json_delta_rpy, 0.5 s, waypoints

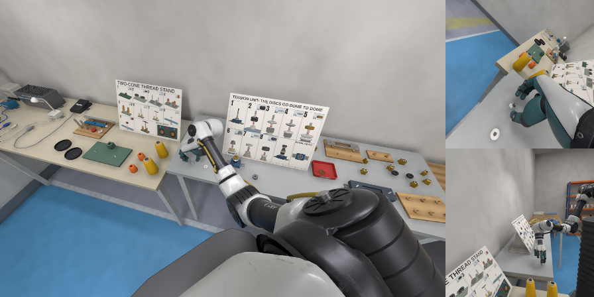R 539 -170 39, 0 0 -100, 62 79 0, 34, tips 15 22 125, 23 71 125, 6 71 125, -10 40 66, -21 39 60. Base. Head -32 50. Camera 58 -44 688, 54 -34 -77, -53 -85 0

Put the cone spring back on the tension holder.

{"arm": {"position": {"x": 1.0, "y": -2.0, "z": -24.5}, "thumb": {"thumb_x": -0.1, "thumb_y": 0.5, "thumb_z": 0.2}, "index": {"index_x": 0.0, "index_y": 0.1, "index_z": 0.0}, "middle": {"middle_x": 0.0, "middle_y": -0.1, "middle_z": 0.0}, "ring": {"ring_x": -0.3, "ring_y": 0.0, "ring_z": 0.5}, "little": {"little_x": 0.3, "little_y": 0.2, "little_z": 0.6}}, "base": {"forward": -0.1, "left": -0.1, "turn_left": 0.0}}
